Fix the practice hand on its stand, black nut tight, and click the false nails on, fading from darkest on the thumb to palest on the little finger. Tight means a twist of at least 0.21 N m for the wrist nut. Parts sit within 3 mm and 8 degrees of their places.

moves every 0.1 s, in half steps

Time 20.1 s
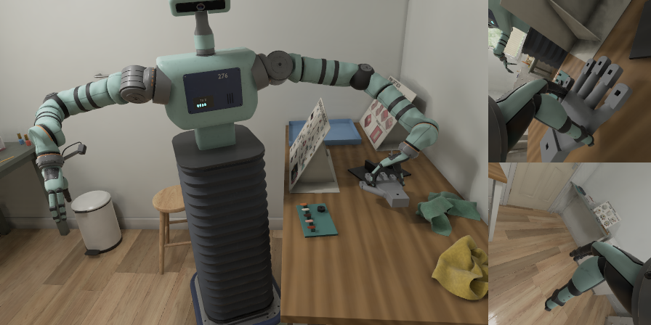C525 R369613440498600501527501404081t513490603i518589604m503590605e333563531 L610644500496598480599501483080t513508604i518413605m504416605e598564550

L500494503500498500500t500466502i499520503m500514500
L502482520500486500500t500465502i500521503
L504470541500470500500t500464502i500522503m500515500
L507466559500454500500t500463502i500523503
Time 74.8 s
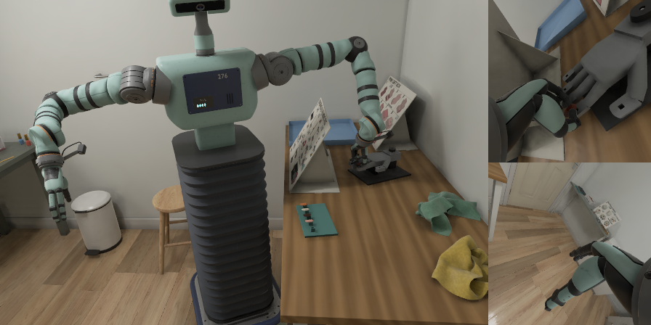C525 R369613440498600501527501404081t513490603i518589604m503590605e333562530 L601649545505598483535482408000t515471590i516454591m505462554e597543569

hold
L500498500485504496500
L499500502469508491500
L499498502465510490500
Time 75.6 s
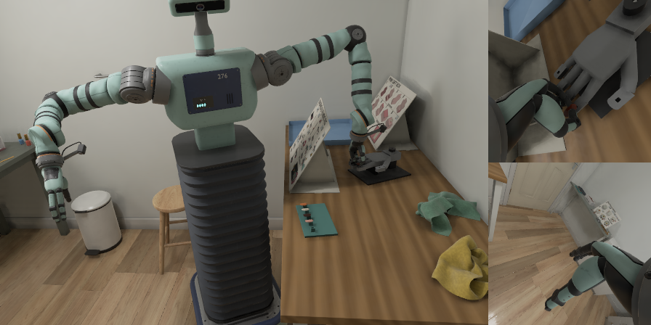C525 R369613440498600501527501404081t513490603i518589604m503590605e333562530 L600649545510590457525456414000t515471590i516454591m505462554e595533569

hold
hold
hold
L502498501
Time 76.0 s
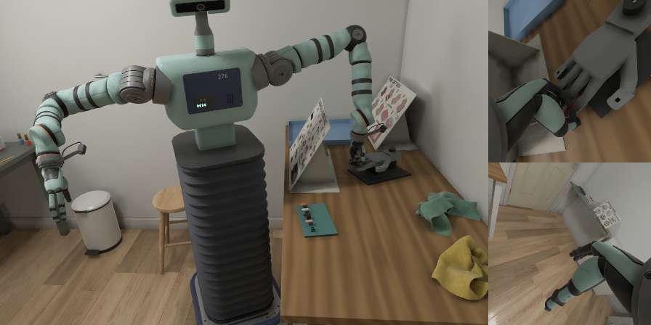C525 R369613440498600501527501404081t513490603i518589604m503590605e333562530 L600649545510590457525456414000t515470590i516454591m505462554e595533569

L502500501
hold
hold
L500500500498500499500
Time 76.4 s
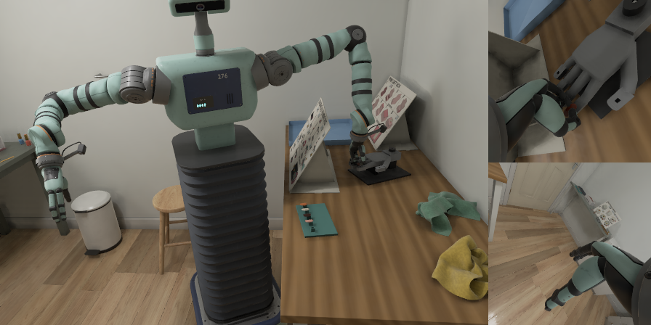C525 R369613440498600501527501404081t513490603i518589604m503590605e333562530 L601649545510590457525456414000t515470590i516454591m505462554e595534569

L500502500493498492500
L500504500488496486500
L501508498490498490500
L502512497
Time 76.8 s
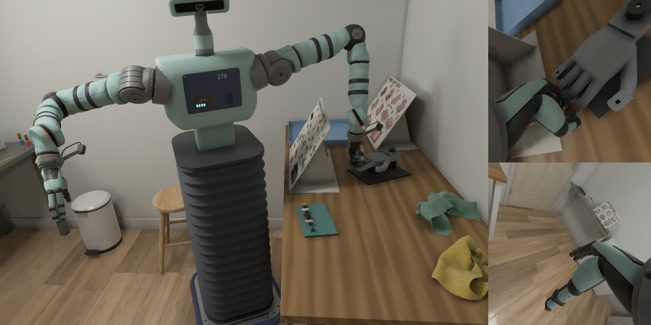C525 R368613440499600501527501404081t513490603i518589604m503590605e333562530 L600649545517586452523450417000t516471590i517456589m505462554e595533569

L502498497500500500500i499500502
hold
hold
Lt501495497i500501500
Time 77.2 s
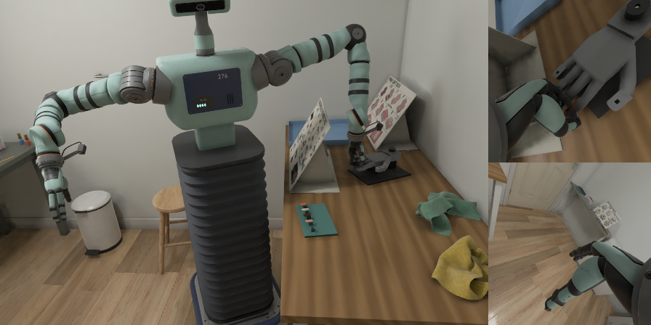C525 R369613440498600501527501404081t513490603i518589604m503590605e333562530 L601649545517587453524450417000t516470590i516456591m505462554e595532569

hold
hold
L502502497497500500500
L502504497
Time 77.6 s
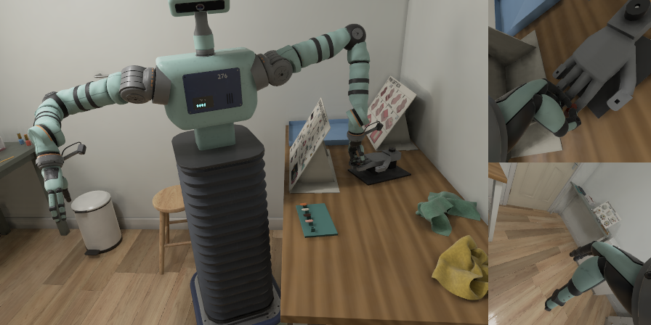C525 R369613440498600501527501404081t513490603i518589604m503590605e333562530 L601649545517586452524449417000t516470590i516456591m505462554e595532569

hold
hold
hold
L502504497507500501500
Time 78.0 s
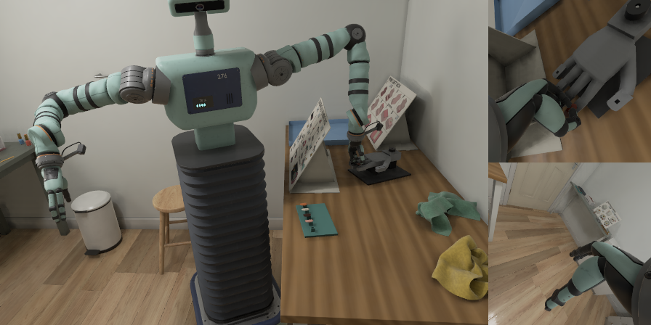C525 R369613440498600501527501404081t513490603i518589604m503590605e333562530 L601649545517587453524450417000t516470590i516456591m505462554e595533569

L504504495517500501500
L504504495524500498500
L501502496528500499500
L501500496527498501500
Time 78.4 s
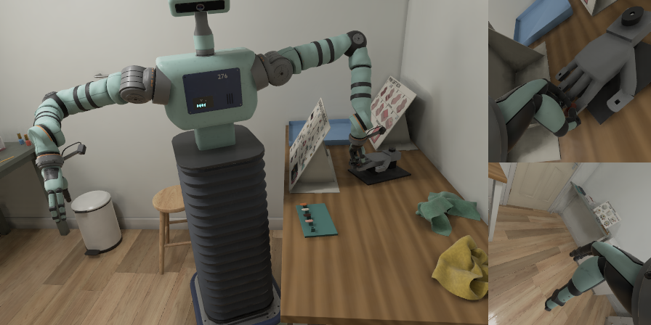C525 R369613440498600501527501404081t513490603i518589604m503590605e333562530 L601649545517594471524467409000t516469589i516455592m505462554e596538570

L501498496524498501500
L500496497514500501500
Lt500497499i501504498
L499498502
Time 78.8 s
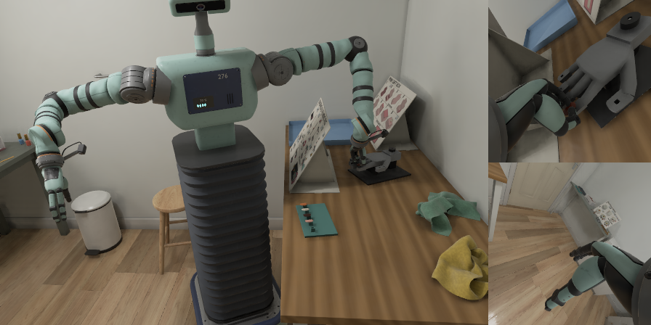C525 R369613440498600501527501404081t513490603i518589604m503590605e333562530 L601649545516596479524476406000t516468589i516455592m505462554e597543569

hold
hold
hold
hold
L498500499
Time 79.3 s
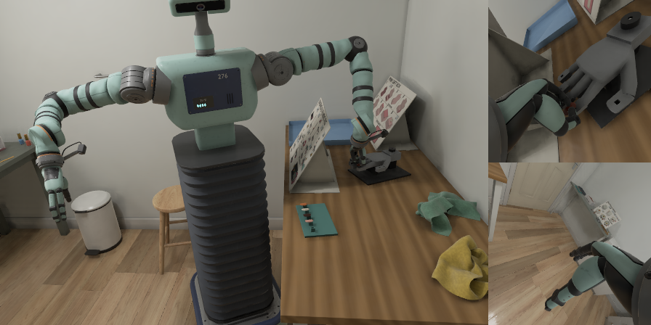C525 R369613440498600501527501404081t513490603i518589604m503590605e333562530 L601649545516596479524476406000t516468589i516455592m505462554e597543569

L498502499
L498504499
L498506499
L500510500
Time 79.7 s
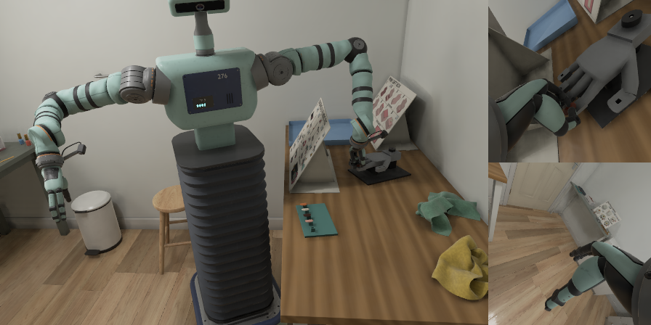C525 R369613440498600501527501404081t513490603i518589604m503590605e333562530 L600650545516597480524476406000t516469589i516456591m505462554e597544570

L501498498
L501496498
hold
hold
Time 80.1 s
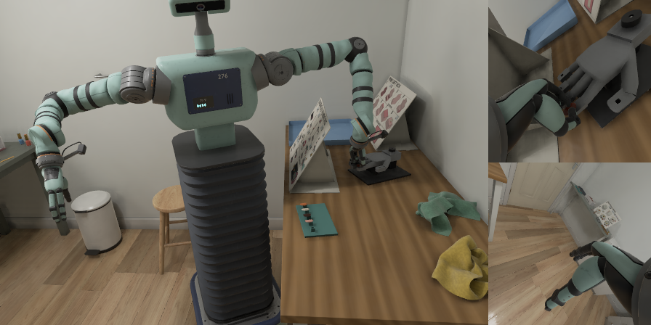C525 R369613440498600501527501404081t513490603i518589604m503590605e333562530 L601650545516596479524476406000t516469589i516456591m505462554e597544569

hold
hold
L500500500
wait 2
L500498500493498502500
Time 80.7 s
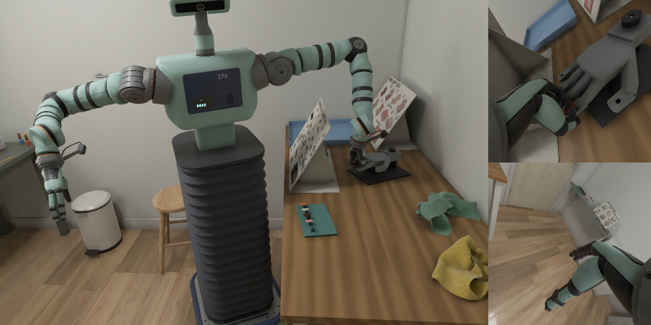C525 R369613440498600501527501404081t513490603i518589604m503590605e333562530 L601650545516596479524476406000t516469589i516456591m505462554e597544570

L502496501486496505500
L502496501479494507500
L500496500477494507500
L500498500486496505500
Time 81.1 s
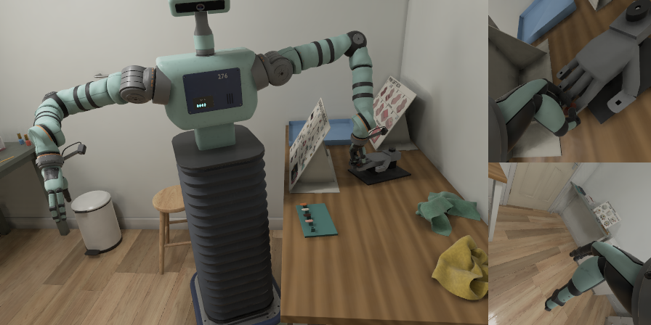C525 R369613440498600501527501404081t513490603i518589604m503590605e333562530 L601649545513593466529464411000t516469589i516456591m505462554e596538570

hold
hold
L501500498491500498500
L500500500482500497500
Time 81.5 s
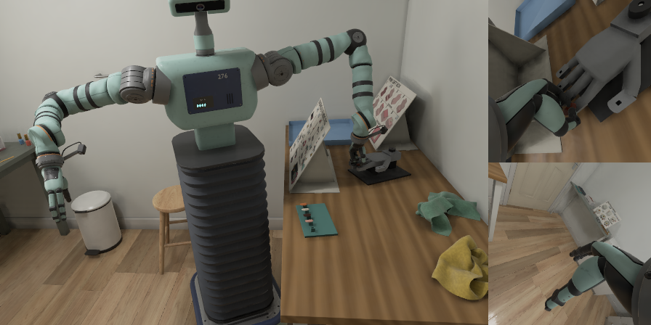C525 R369613440498600501527501404081t513490603i518589604m503590605e333562530 L601649545513592463530460413000t516469589i516456591m505462554e596536570

L500502500479500494500
L500504500482500494500t500498500
L501504498488500496500
hold
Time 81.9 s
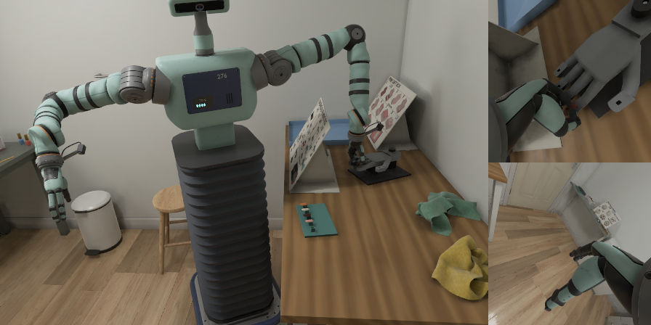C525 R369613440499600501527501404081t513490603i518589604m503590605e333562530 L600649545517586452528449419000t516470590i517458590m505462554e595533569

hold
L504494495
L502482494
L501472493502500501500
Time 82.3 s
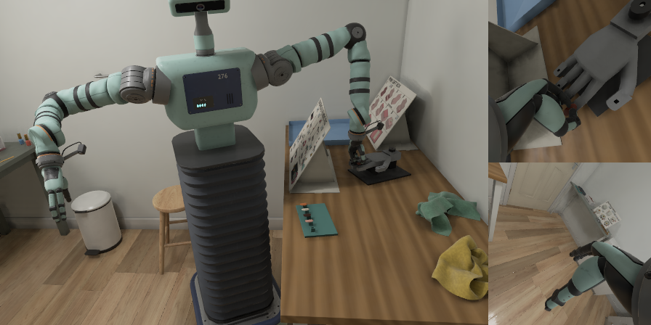C525 R369613440498600501527501404081t513490603i518589604m503590605e333562530 L601647544517586451528449419000t516470590i516457591m505462554e595531568

L500462487503500502500t500496498i500501500
L501458466510502503500
L502464446516504505500
L504494432525504510500
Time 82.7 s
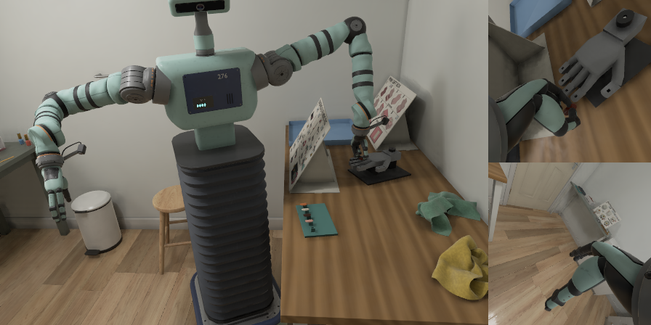C525 R369613440498600501527501404081t513490603i518589604m503590605e333562530 L601639537514590458528456415000t515469590i516456591m505462554e594527566

L506524426533504510500
L509538423534502511500t500496498i500503498
L507546422534502511500
L502550423534504509500
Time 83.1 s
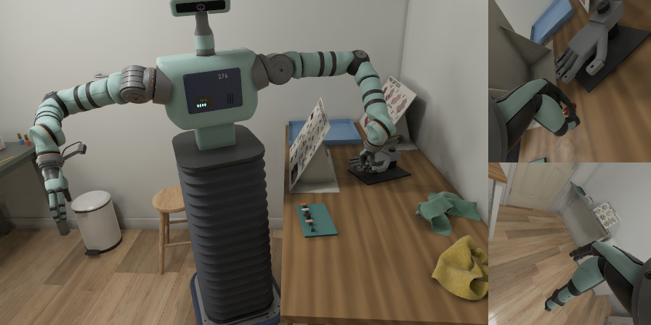C525 R369613440498600501527501404081t513490603i518589604m503590605e333562530 L602647521503598482529481406000t515468590i516456591m505462554e598558562

L498552425529504505500
L498548440520504503500
L499542459512502501500
L501534473
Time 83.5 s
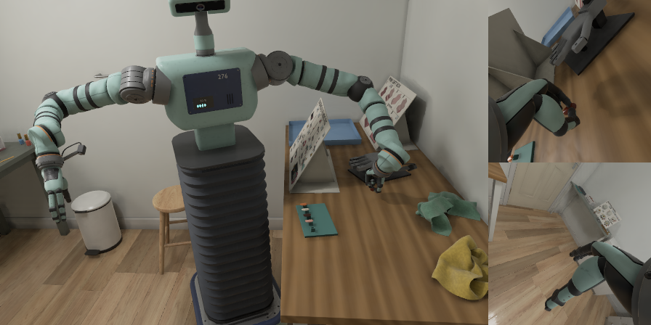C525 R369613440498600501527501404081t513490603i518589604m503590605e333562530 L602658508498600499528499404000t515468590i516456591m505462554e595575543

L503524482501502498500
L503512492
hold
L499498502
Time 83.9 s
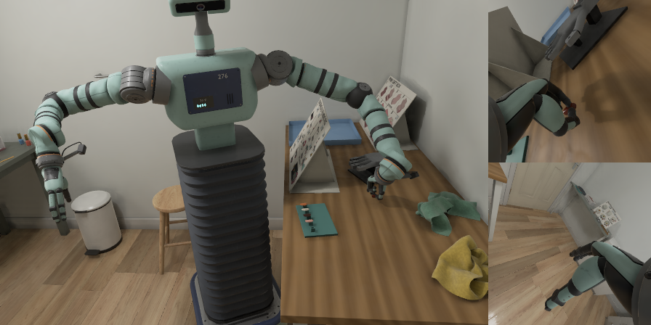C525 R369613440498600501527501404081t513490603i518589604m503590605e333562530 L603662505498600499527500404000t515468590i516456591m505462554e594578539

hold
hold
hold
L500498503
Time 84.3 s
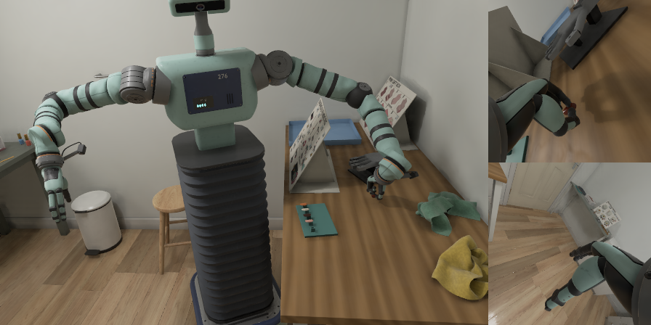C525 R369613440498600501527501404081t513490603i518589604m503590605e333562530 L602662505499600499527500404000t515468590i516456591m505462554e594578539

hold
hold
L500500503493500492500
L499506504485500483500t501497499i501504498
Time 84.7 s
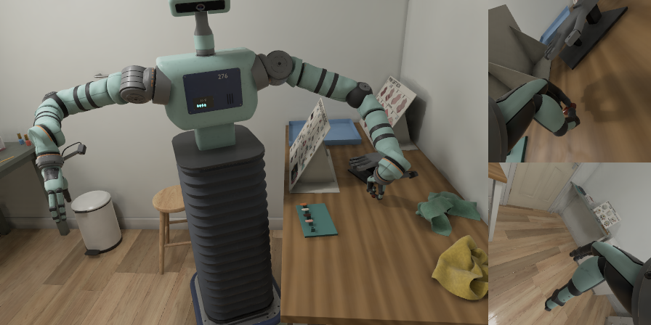C525 R369613440498600501527501404081t513490603i518589604m503590605e333562530 L603662506501600497527497404000t515468590i516456591m505462554e594578541

L498508503479500478500
L499508502476500476500
L500506503477500477500
L499504502481500482500
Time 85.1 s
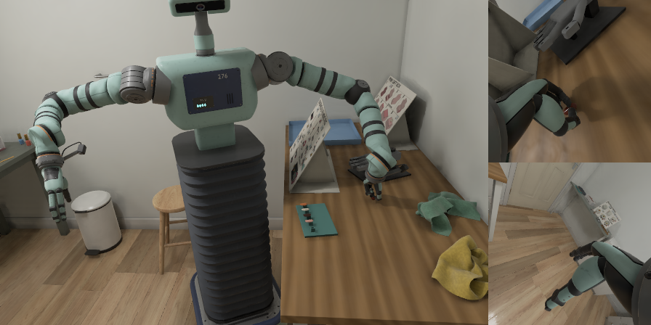C525 R369613440498600501527501404081t513490603i518589604m503590605e333562530 L603664506519596481525476406000t515469590i516456591m505462554e595577549

L499502502489500491500
hold
hold
hold
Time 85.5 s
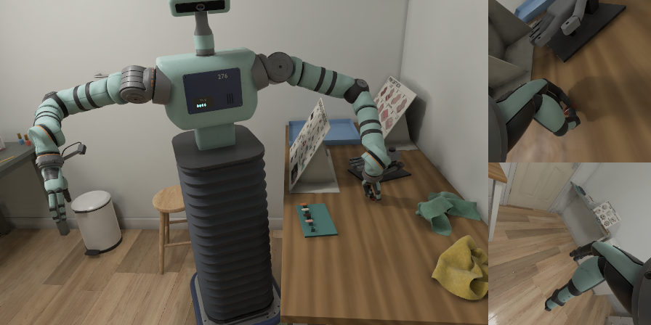C525 R369613440498600501527501404081t513490603i518589604m503590605e333562530 L603665506522595476524471407000t515469590i516456591m505462554e595577551

L500500500
L500504500
L500506500
L499506502
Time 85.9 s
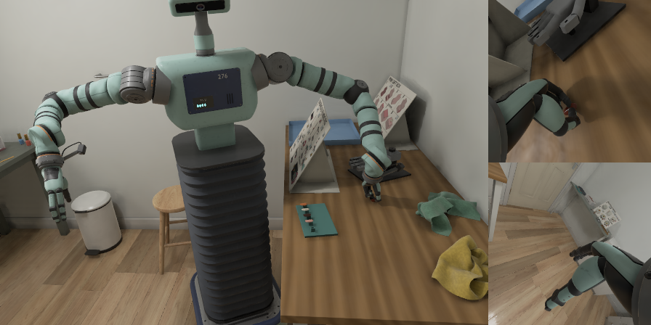C525 R369613440498600501527501404081t513490603i518589604m503590605e333562530 L603666506522595476524471407000t515469590i516456591m505462554e595578551

L499506502
L500498500
L500496500
hold
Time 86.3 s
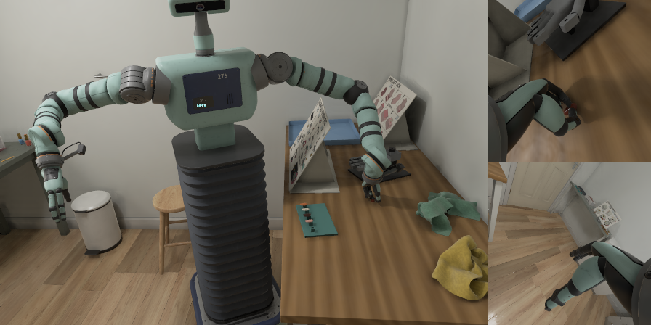C525 R369613440498600501527501404081t513490603i518589604m503590605e333562530 L603666506522595476524471407000t515469590i516457591m505462554e594578551

hold
hold
hold
Li500502499
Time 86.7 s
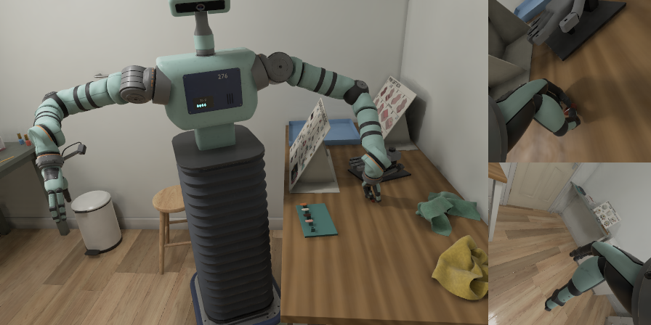C525 R369613440498600501527501404081t513490603i518589604m503590605e333562530 L603666506522595476524471407000t515469590i516457591m505462554e594578551

Lt500498499i500501499
L500498500501500498500t500501500i500499500
hold
Lt500502500i500498500
